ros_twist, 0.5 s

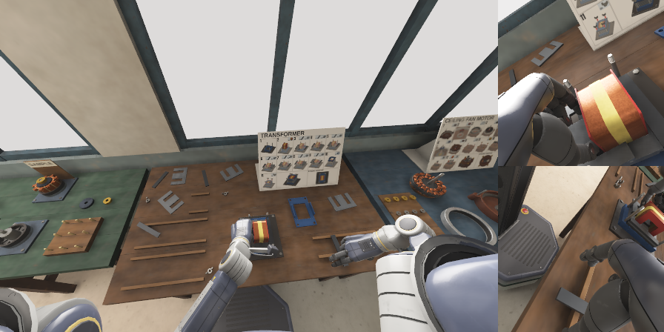R 206 -387 853, -2 0 -100, -2 100 0, 96, tips 15 -12 123, 24 105 124, 7 106 126, -10 40 66, -21 39 59. L 337 -39 857, 14 -19 -97, -99 1 -14, 24, tips 15 -20 124, 15 -74 125, 6 -43 74, -10 -40 66, -21 -40 59. Base. Camera 108 -10 1541, 65 -7 -76, -10 -99 0

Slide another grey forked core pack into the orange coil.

right_twist: {linear: {x: -0.001, y: 0.000, z: 0.000}, angular: {x: 0.00, y: 0.00, z: 0.00}}
right_gripper: {position: 0.096}
right_thumb: {thumb_x: 0.000, thumb_y: 0.000, thumb_z: 0.000}
right_index: {index_x: 0.000, index_y: 0.000, index_z: 0.000}
right_middle: {middle_x: 0.000, middle_y: 0.000, middle_z: 0.000}
right_ring: {ring_x: 0.000, ring_y: 0.000, ring_z: 0.000}
right_little: {little_x: 0.000, little_y: 0.000, little_z: 0.000}
left_twist: {linear: {x: -0.001, y: 0.012, z: 0.020}, angular: {x: 0.00, y: 0.23, z: 0.02}}
left_gripper: {position: 0.024}
left_thumb: {thumb_x: 0.000, thumb_y: 0.000, thumb_z: 0.000}
left_index: {index_x: 0.000, index_y: 0.000, index_z: 0.000}
left_middle: {middle_x: 0.000, middle_y: 0.000, middle_z: 0.000}
left_ring: {ring_x: 0.000, ring_y: 0.000, ring_z: 0.000}
left_little: {little_x: 0.000, little_y: 0.000, little_z: 0.000}
cmd_vel: {linear: {x: 0.000, y: 0.000}, angular: {z: 0.000}}
